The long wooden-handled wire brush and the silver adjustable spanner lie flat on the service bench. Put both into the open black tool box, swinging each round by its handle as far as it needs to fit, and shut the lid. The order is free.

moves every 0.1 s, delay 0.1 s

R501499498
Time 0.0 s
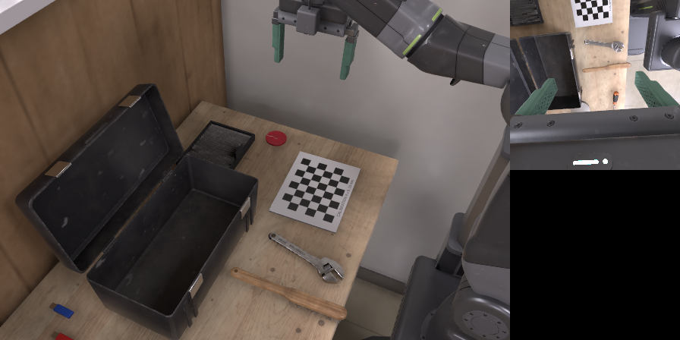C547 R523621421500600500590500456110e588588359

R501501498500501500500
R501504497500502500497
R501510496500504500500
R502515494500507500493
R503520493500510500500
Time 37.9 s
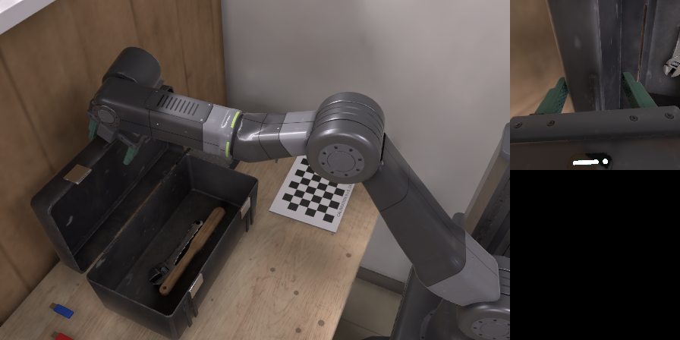C547 R426670423459589520580545460075e532616370

R514495493501500502500
R514496492501500502497
R515497492501500502500
R514498492501500502497
R514498492501500502500
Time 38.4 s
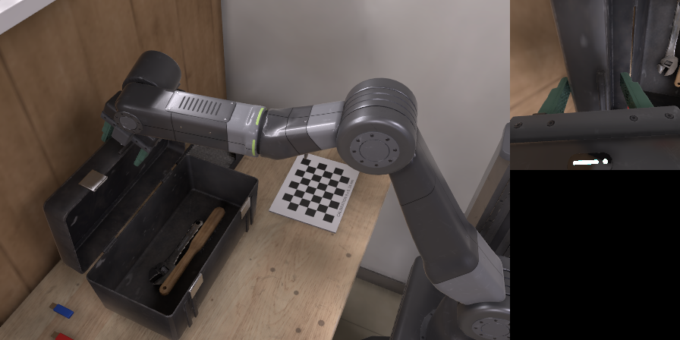C547 R433668419456587522578549461066e541608367

R514499493501500503497
R514499493501500504500
R514500493502500503500
R514501493502500503500
R515501493502500503500
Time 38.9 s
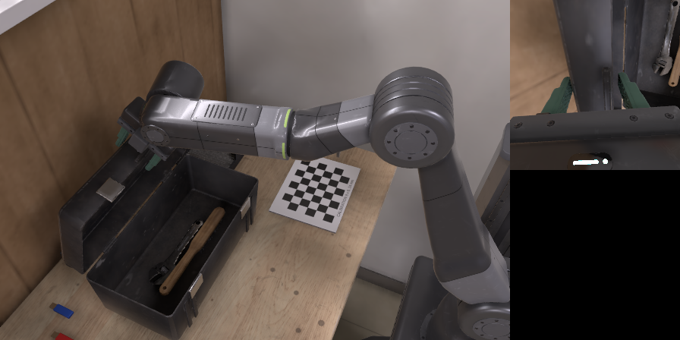C547 R439668416451584524575555463063e550602363

R515502493501500504500
R514502493501500504500
R514503493502500503500
R513503493502500503500
R513503493502500503500
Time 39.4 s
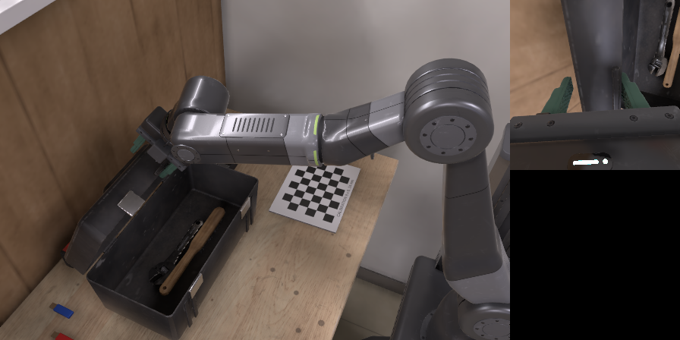C547 R447670412446580527571561465063e559597360

R513504493502500503500
R513505493501500504500
R513506494501500504500
R513506494502500503500
R511507495502500502500
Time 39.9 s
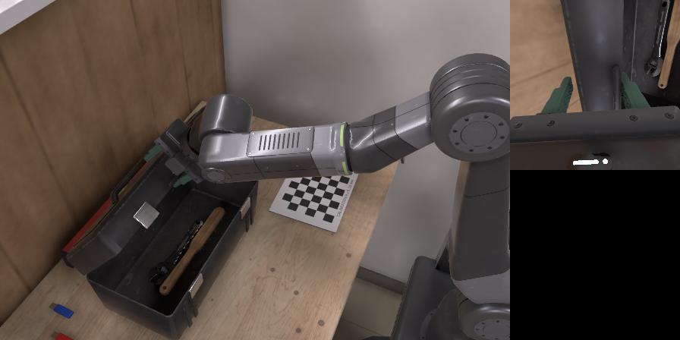C547 R453673409441575529567566466063e566594358

R509506495501500502500
R508505496500500502500
R506503497
R504501498501500501500
hold
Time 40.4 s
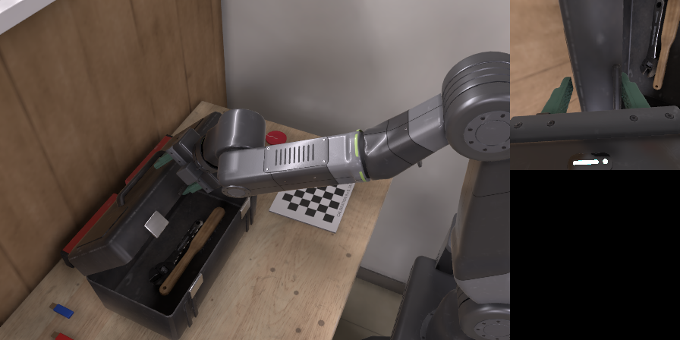C547 R457676407438573530565569467063e569592357

hold
hold
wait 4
Re502504500
hold
Re503508499
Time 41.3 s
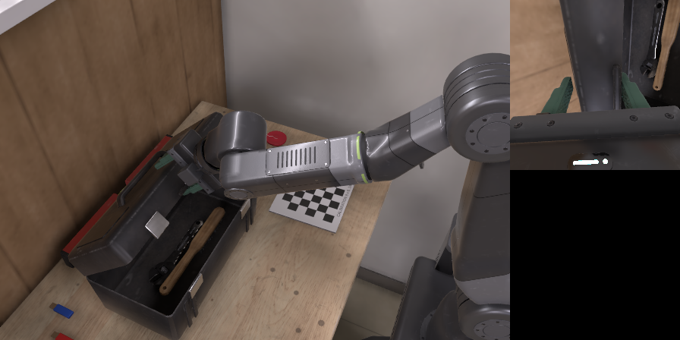C547 R457676407438572531565569468063e570593357

Re504509499
R501499499e505511499
Re504510499
Re505512499
Re505513499
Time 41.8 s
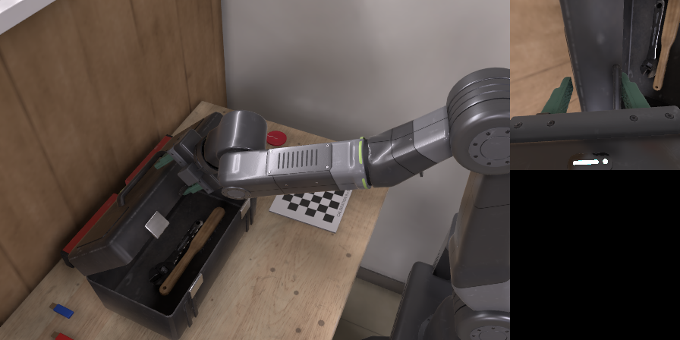C547 R457676407438572531565569468063e572597356

Re505515499
Re505516499
Re505517499
Re505518499
Re505519499
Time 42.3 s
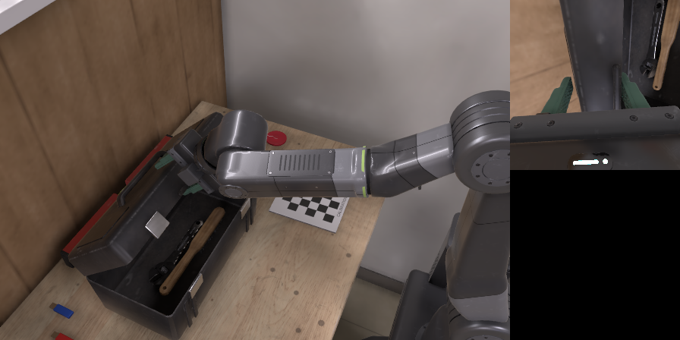C547 R457676407438572531565569468063e575605355

Re505520499
Re504520499
Re504520499
Re503520499
Re503520500
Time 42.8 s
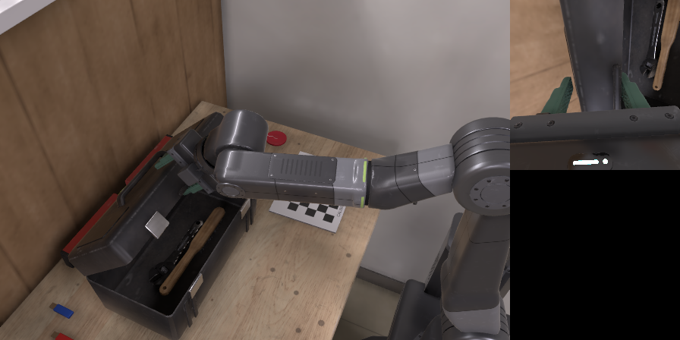C547 R457676407438572531565569468063e577616355

Re502520500
Re502520500
Re501520500
Re501520500
Re500520500
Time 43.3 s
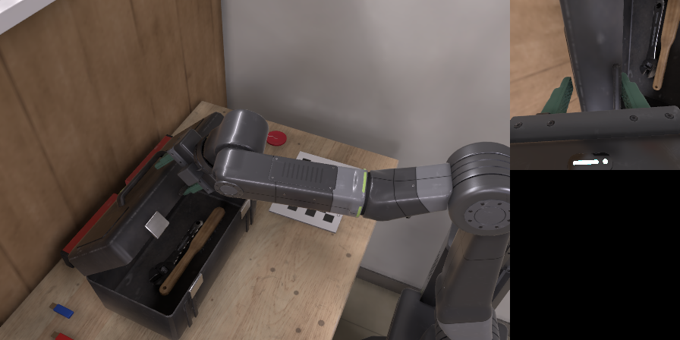C547 R457676407438572531565569468063e579627354

Re500520500
Re499520500
Re499521500
Re498522500
Re498522501
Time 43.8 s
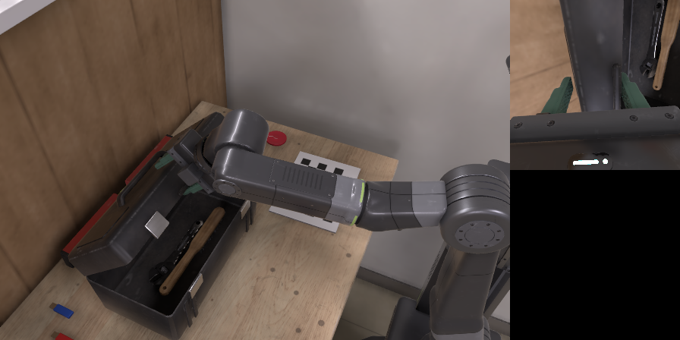C547 R457676407438572531565569468063e579638354

Re497522501
Re496522501
Re496522501
Re496521501
Re496518501
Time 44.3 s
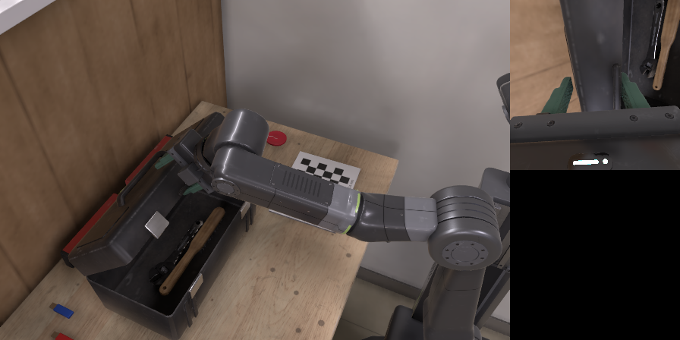C547 R457675407438572531565569468063e578649355

Re496515501
Re497513501
Re497511501
Re497510501
hold
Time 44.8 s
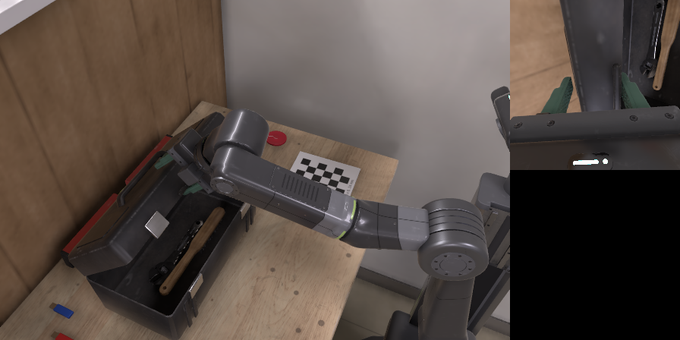C547 R457675407438572531565569468063e576657355

Re498506501
hold
R501501499
hold
hold
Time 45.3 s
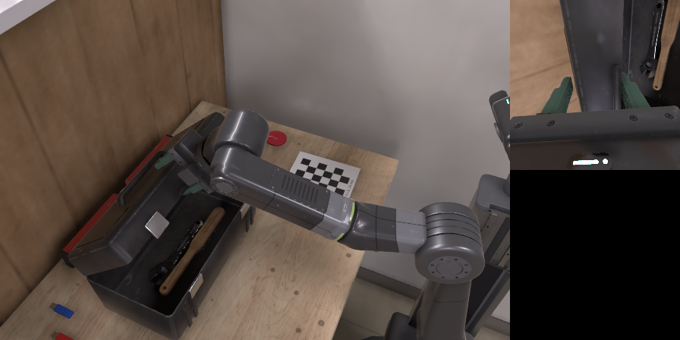C547 R457676407438572531565569468063e575660355

hold
R501500499500500501504
R502501499500500501508
R505503498500500501500
R507504497501500502513
R508505496502500503500
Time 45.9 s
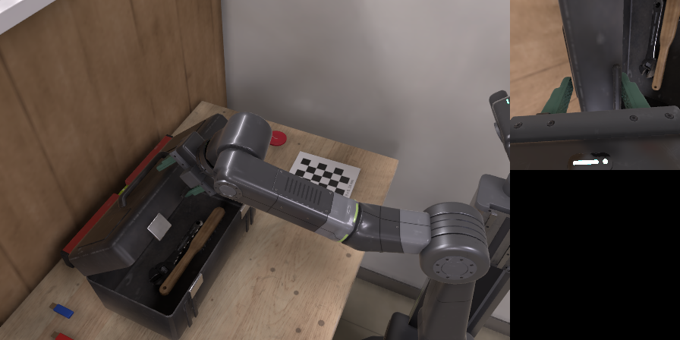C547 R458677407437571531564570468074e577659355

R509506495502500503504
R509507495502500504500
R509508495502500504504
R509509496502500504500
R508509496502500504504
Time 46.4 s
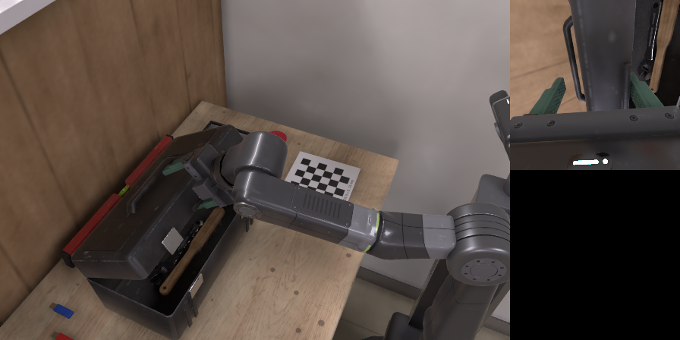C547 R462681405432566533559575471085e586657352

R508509496502500504500
R508509496501500504503
R508510496501500504500
R508510496502500504500
R507510496502500504500
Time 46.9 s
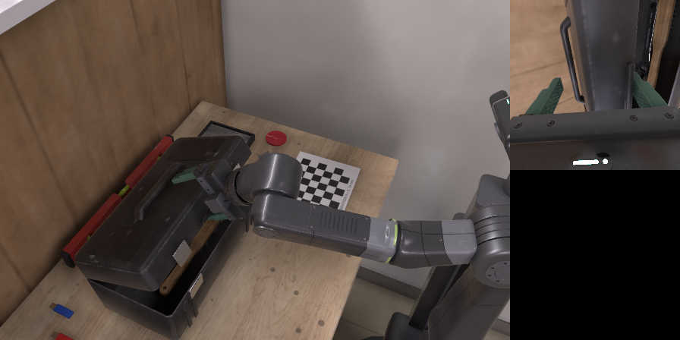C547 R466687403428559535553581473092e594656351

R507511496502500504500
R508512496502499504500
R508512496502499503500
R507512496502500504500
R506512497502500504500
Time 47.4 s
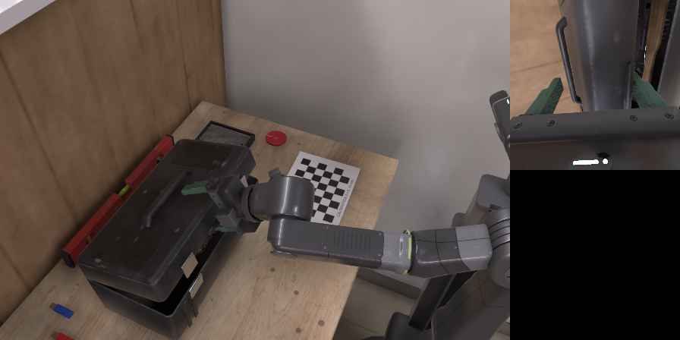C547 R470693401423552537547585477092e601656350

R505511497501500503500
R504509498501500503500
R503507498501500502500
R503504498
hold
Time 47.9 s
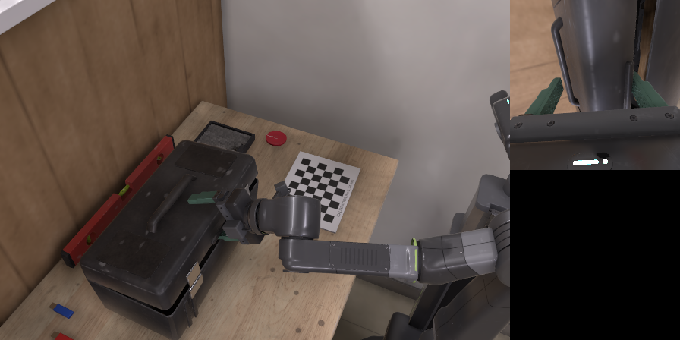C547 R471699401421547538543588479092e603656349

hold
hold
R501500498
R502501497501501501500
R504501497
R505501497500500500500
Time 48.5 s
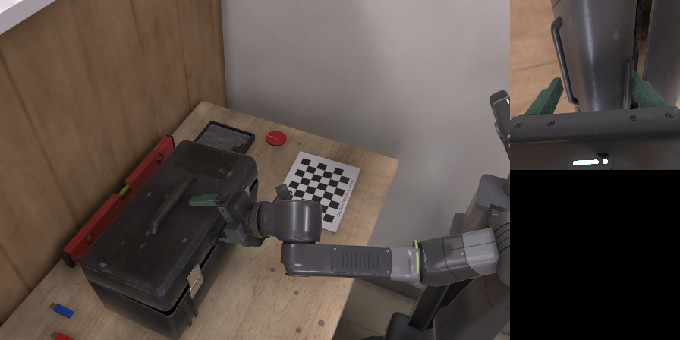C547 R472699400421546539542589480092e604656349

R506502497
R506502497
R506501497
R506502497
R506504496
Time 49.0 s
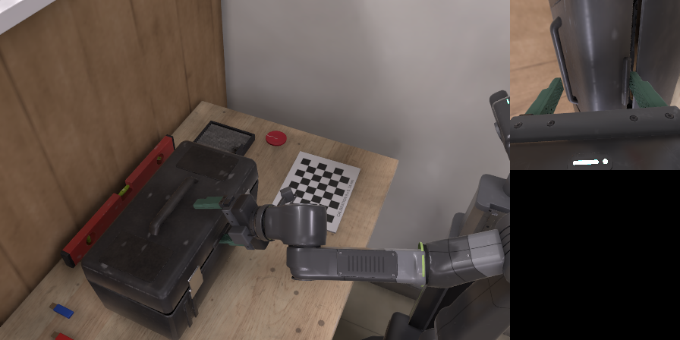C547 R474700399421546539542589479091e606656349

R505505497
R505507497
R505509497
R505511497
R505512497
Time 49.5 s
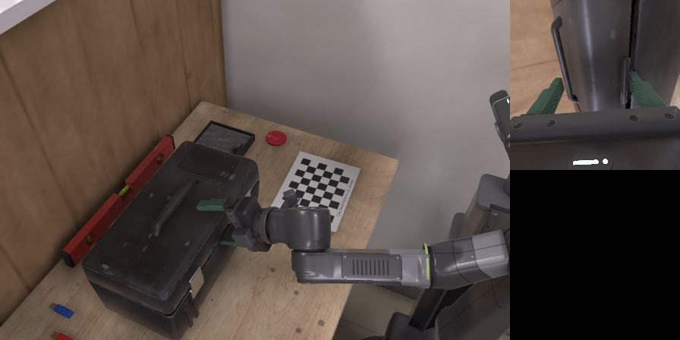C547 R475701398419544539540590480089e607656348

R503507497
R503504498
R503502498
R504501498
R503501498
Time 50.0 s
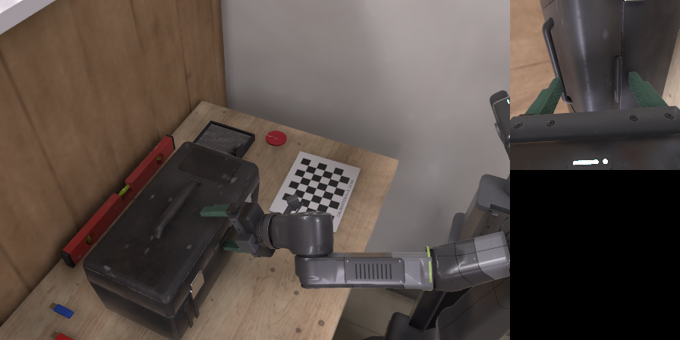C547 R477704397421547539542588479092e608656348

hold
hold
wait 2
R504498498
R508497496
R513495493
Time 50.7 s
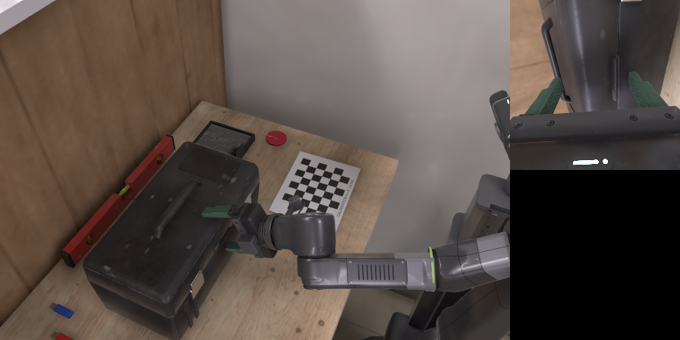C547 R479704397421547539542588479092e609656348

R517493492499500499506
R520489491498500496500
R520485490498500494511
R519483490497500493500
R517482491496500492516
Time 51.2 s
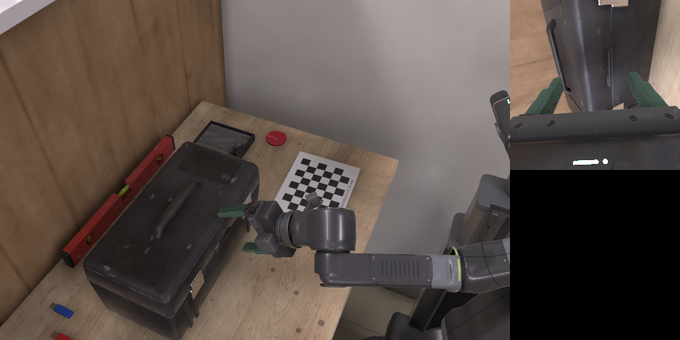C547 R488699392424552538547585477098e619657347

R515481492496500492500
R514480492496500492500
R513478493496500492500
R511477494497500492500
R509479495497500493500
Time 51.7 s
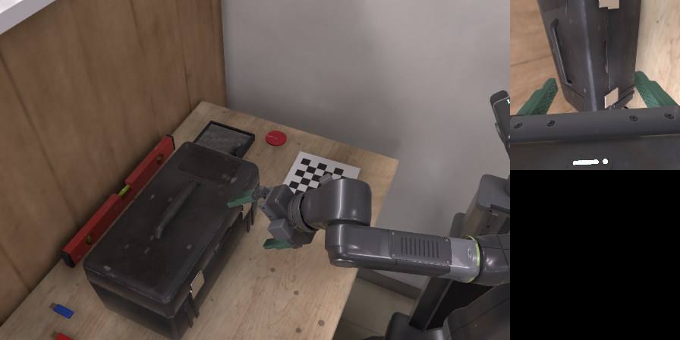C547 R496688388432566533559575471108e624658348

R507481496498500495500
R504485498
R502490498499500499500
R501495499
hold
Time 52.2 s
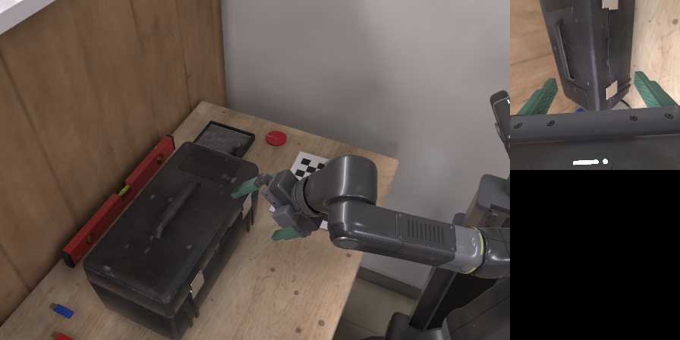C547 R498680387437571531564571469108e623658348

hold
hold
hold
hold
R499500499
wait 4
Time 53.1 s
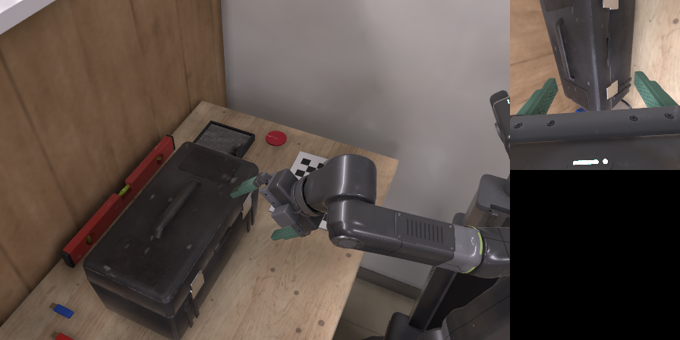C547 R498680387437571531563571469108e623657348

hold
hold
hold
hold
hold
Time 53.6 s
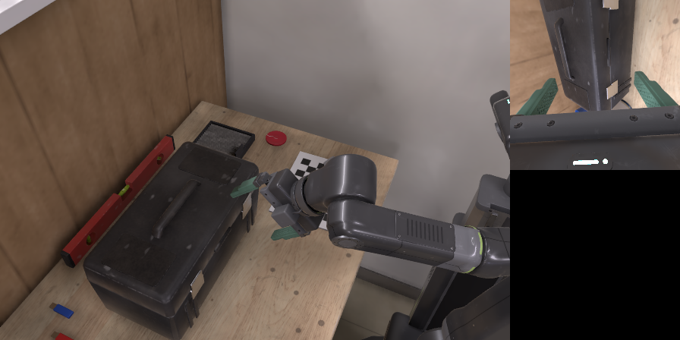C547 R498680387437571531563571469108e623657348

done
